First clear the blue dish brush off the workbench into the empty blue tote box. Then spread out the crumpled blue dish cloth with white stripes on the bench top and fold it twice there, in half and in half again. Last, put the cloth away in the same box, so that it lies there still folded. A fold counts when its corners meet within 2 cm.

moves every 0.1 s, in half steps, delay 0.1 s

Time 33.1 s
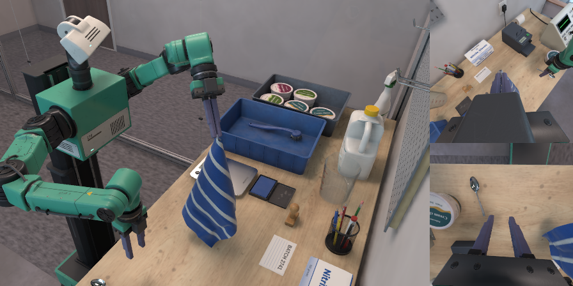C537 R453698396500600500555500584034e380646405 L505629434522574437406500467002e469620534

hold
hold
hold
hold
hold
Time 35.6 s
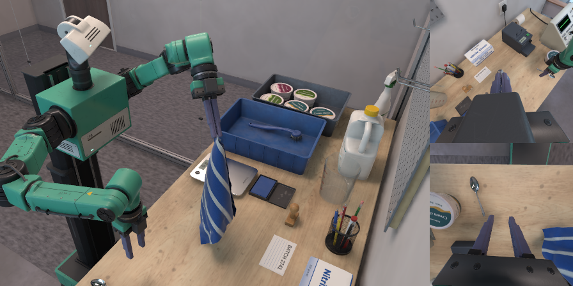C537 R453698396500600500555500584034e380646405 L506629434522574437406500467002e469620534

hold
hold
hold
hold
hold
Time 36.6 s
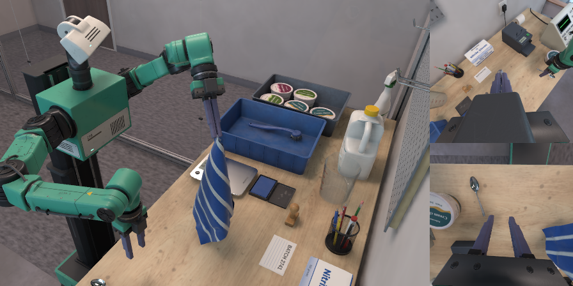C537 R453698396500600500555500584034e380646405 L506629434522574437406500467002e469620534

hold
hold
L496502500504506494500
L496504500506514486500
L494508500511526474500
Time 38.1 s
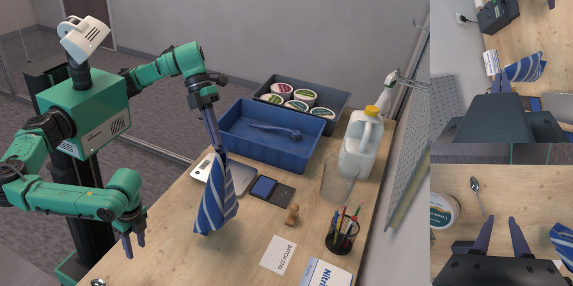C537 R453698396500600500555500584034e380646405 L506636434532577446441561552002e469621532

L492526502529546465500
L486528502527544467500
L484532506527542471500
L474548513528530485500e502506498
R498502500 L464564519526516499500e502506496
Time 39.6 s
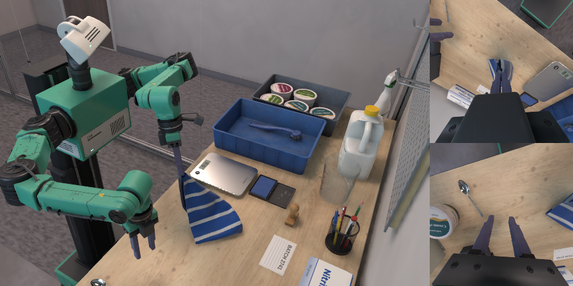C537 R460700397500600500576500565034e386646406 L479677450515597483485520597002e473628534

R520508510500520500500 L443552533514500514500
R520508510500520498500 L443552533514500512500
R520508510500520498500 L441552531516500512500
R518508508500518500500 L443548529514500514500e504512494
R512506506500514500500 L458536523510500510500
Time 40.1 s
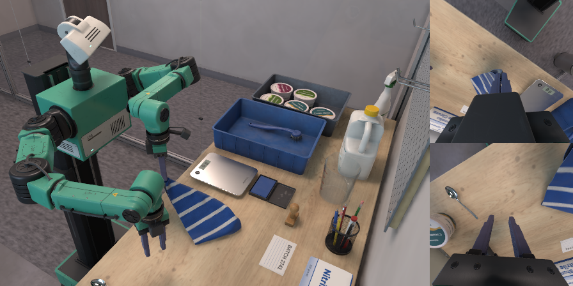C537 R466702399500600500587500550034e392647408 L464691459504600496483505598002e475632535

R506504504500508498500 L476522515506500506500
R500502502500504498500 L486510506
hold
R496502500
L498502498502500500500
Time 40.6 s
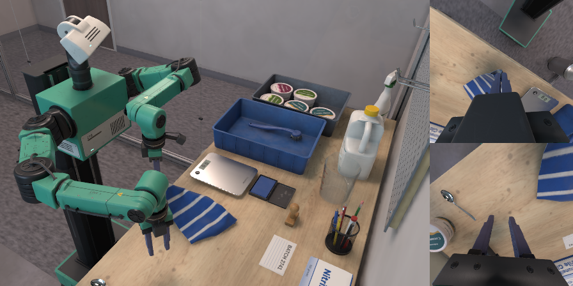C537 R468702400500600500590500545034e395647409 L459694462500600500483500599002e475633535

hold
hold
L496500500
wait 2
L498500498
hold
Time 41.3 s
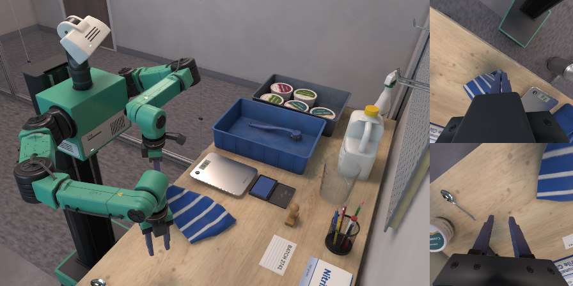C537 R468702400500600500589500545034e395647408 L459694462500600500483500599002e475633534

hold
hold
R500502506 L496500506500504500500
R504502516500502500500 L498498516500508500500
R513504534500504500500 L501496532500512500500
R521504550500506500500 L501492544500516500500
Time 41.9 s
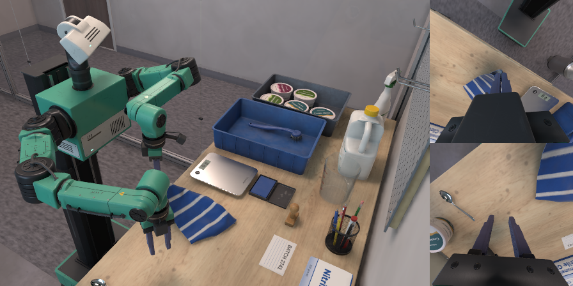C537 R469702401500600500590500544034e396647409 L459694463500600500486500599002e476633536

R525504555500506500500 L501488548500520500500
R523506556500506500500 L503486546500522500500
R521506556504504500500 L503486540502522500500
R521506556508504502500 L505482536502524500500
R521508556510504504500 L507478532502526500500
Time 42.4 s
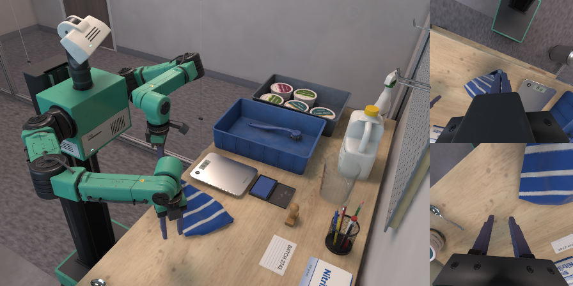C537 R476703416500600501592500540034e403647412 L461691476500600500504500600002e478633547

R519508554510504504500 L509480530502524500500e501498532
R513506542 L506486522502518500500e499496524
R505504524504502500500e522496518 L500492514502510500500
R498502508
L496500498500502500500
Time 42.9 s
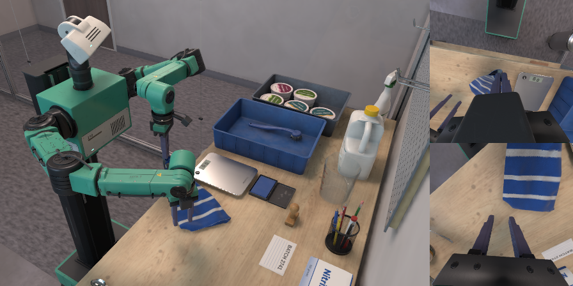C537 R482705428497600508593500537034e410648417 L464686483500600500523500597002e478632554

R496502500
L498500500
hold
hold
hold
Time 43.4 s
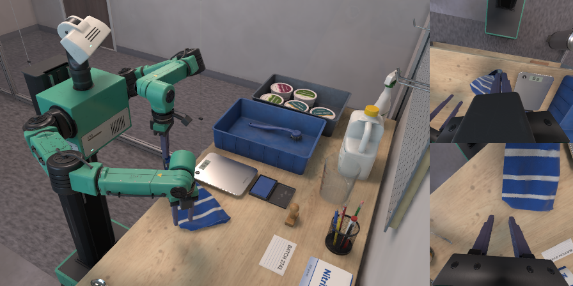C537 R482705428497600508593500537034e410647417 L464685483500600500524500597002e478632555

R494500498
hold
hold
hold
R494510508
R490520518498498500497
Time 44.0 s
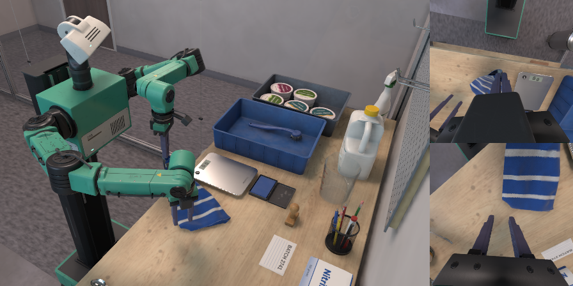C537 R482704428497600508593500537034e410647417 L463685483500600500524500597002e478632555

R485540532
R481558546498496498500
R479564548496496498497
R483560542498496498500
R489550526500498498500
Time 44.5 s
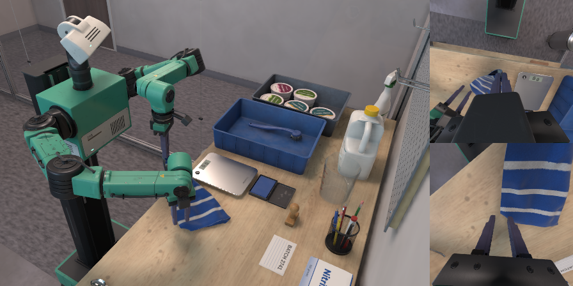C537 R479716437497600505592500539028e409651416 L463685483500600500524500597002e478632555

R492538510
R496524500
R496514498
R496508498
hold
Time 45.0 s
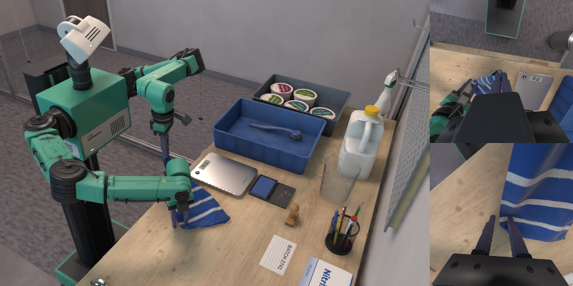C537 R478724441498600505592499540028e410654416 L463685483500600500524500597002e478632555

R496508498
R496508498500500502497
hold
hold
R494508498498500500497
hold
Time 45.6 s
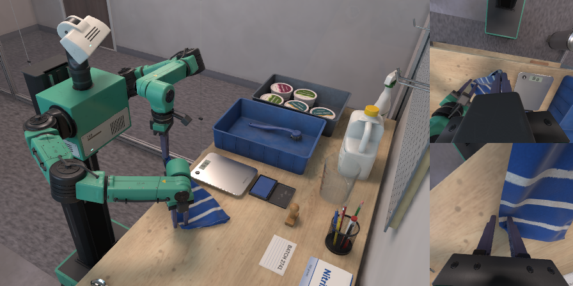C537 R478724441499600505592499540025e410654416 L463685483500600500524500597002e478632555

R492508496500500502497
hold
R494508498498500502497
hold
R494508496500500502497
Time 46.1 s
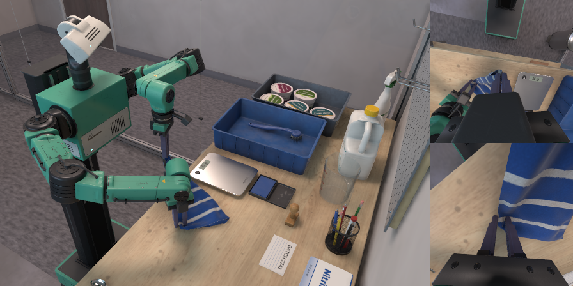C537 R478724441499600505592499540016e409654416 L463685483500600500524500597002e478632555

hold
R494508496500500502497
hold
R494508496498500502497
hold
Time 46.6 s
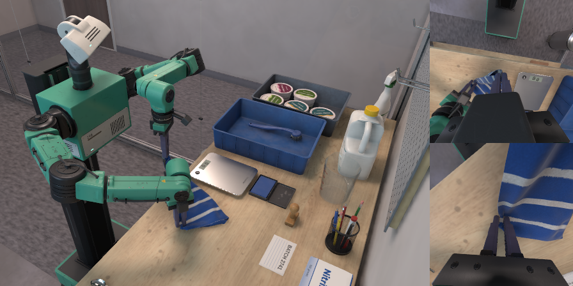C537 R478724441499600505592499540011e409654416 L463685483500600500524500597002e478632554

hold
hold
hold
R492486490500502502500
R492462482500504502500
R496446480500506500500
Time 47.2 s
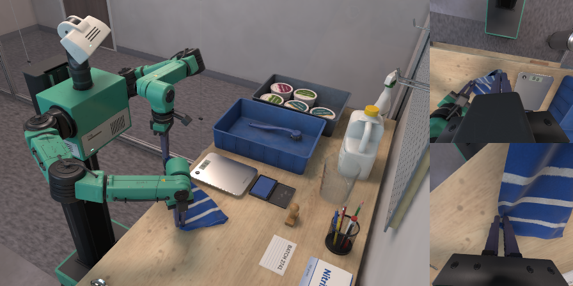C537 R478722440498600505592500539008e409654416 L464686483500600500524500597002e478632554

R496444482500506500500
R496446484500506500500
R496450486500506500500
R496470490
hold
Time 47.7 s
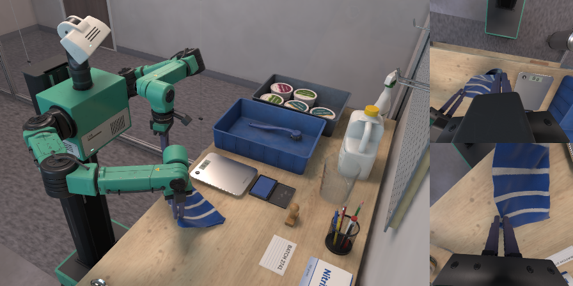C537 R478707436499600505594499534008e407648415 L463685483500600500524500597002e478632555

hold
hold
hold
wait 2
R500490494498504498500 L506494496500504498500
R504476488496508496500 L518484490500508496500
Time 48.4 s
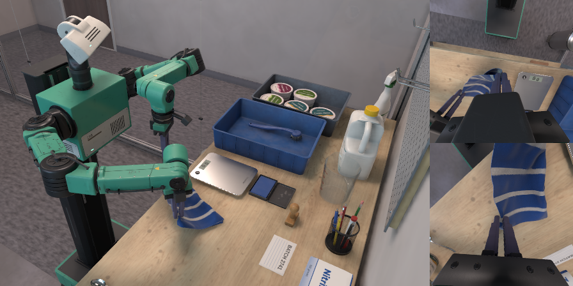C537 R478707435499600505594500533008e407648415 L464685483500600500524500597002e478632555

R511450476496514492500 L538464481498516492500
R517428466494518488500 L555448475496524490500
R519418462492520486500 L565442471496528490500
R521418462490522486500 L567442469498528488500
R523422461490522486500 L569446467498526488500e491486470
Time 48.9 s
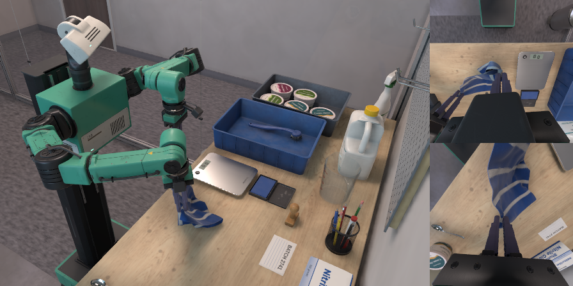C537 R483690427508600498598492519008e406642415 L478673476507600497542500591002e478630551

R525426461492522486500 L571450466496526486500e491486470
R527434461494522482500 L573456466496526482500e491490470
R529440463494520478500 L575462466495524476500
R529446463496518478500 L575466464495522472500
R531450463496518478500 L575468462493522472500
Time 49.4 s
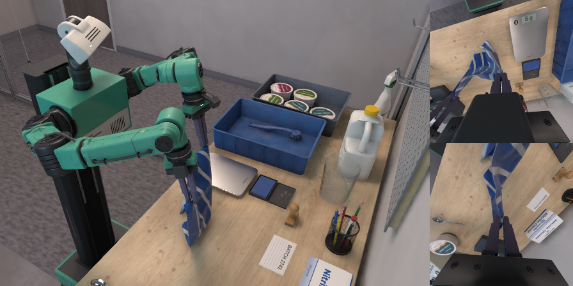C537 R491670417523597489597477500008e407634418 L498660467520598491562495578002e475627543

R533452463495518476500 L577472460493522472500
R533454465495518476500 L579474460495522472500
R531454465497518476500 L577474460495520472500e487498466
R531454463496518478500 L575474460493520472500
R531454463496518478500 L575472460493522470500
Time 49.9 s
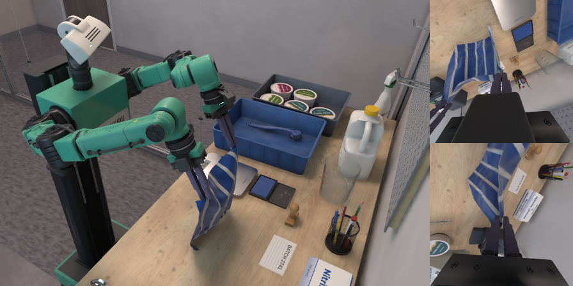C537 R500658408538591482590459486008e408630421 L518653458537591482573483567002e473626535

R529458467496516478500 L573476464495522472500
R519468476498512482500 L553482473496516478500
R508482484498508490500 L530490483496508486500
R500494492 L510494492498504492500
R496500500
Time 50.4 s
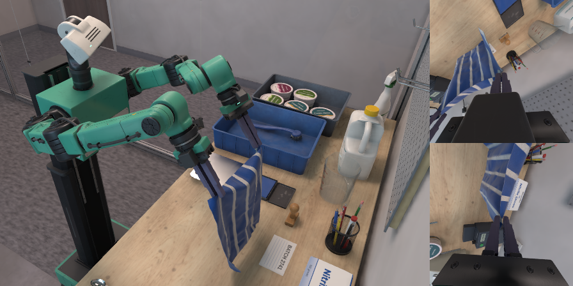C537 R508648400549583474581446476008e411627425 L535647450550582472578471556002e470628527

R494502502500500498500
hold
hold
R492504500
R492504500
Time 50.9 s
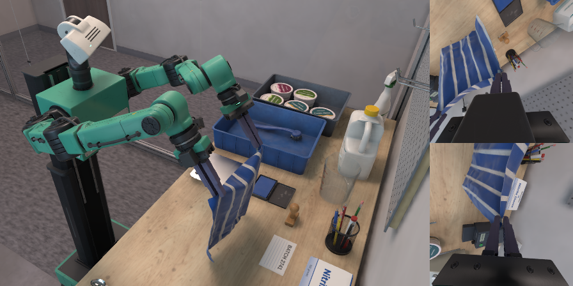C537 R508648400549583473580445476008e411627426 L535647449551581471578470555002e470628527

L494504500
L492506500
hold
L494502502
hold
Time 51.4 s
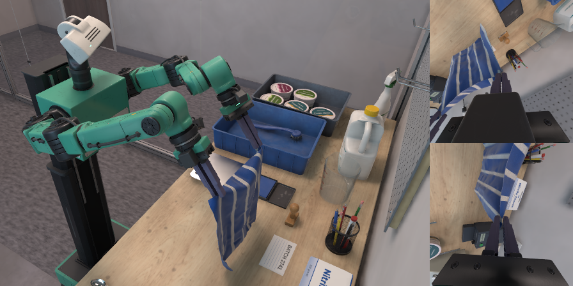C537 R508648400549583473580445476008e411627425 L535647449551581471578470555002e470628527

hold
hold
hold
hold
hold
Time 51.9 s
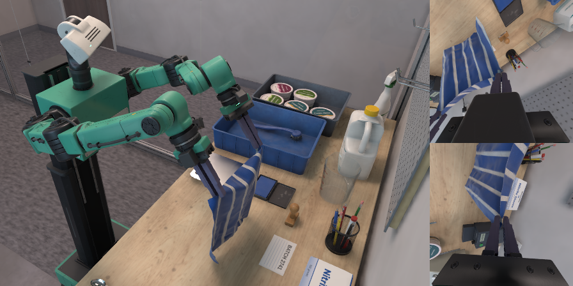C537 R508648400549583473580445476008e411627425 L535647449551581471578470555002e470628527

hold
hold
hold
hold
hold
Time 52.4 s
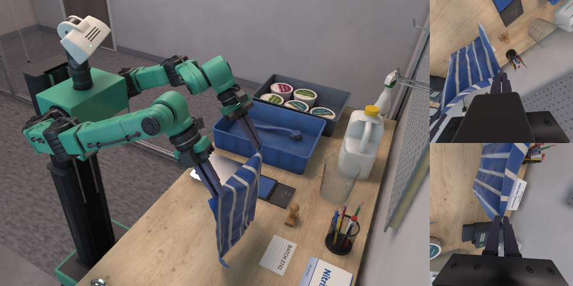C537 R508648400549583473580445476008e411627425 L535647449551581471578470555002e470628527

hold
hold
hold
hold
hold
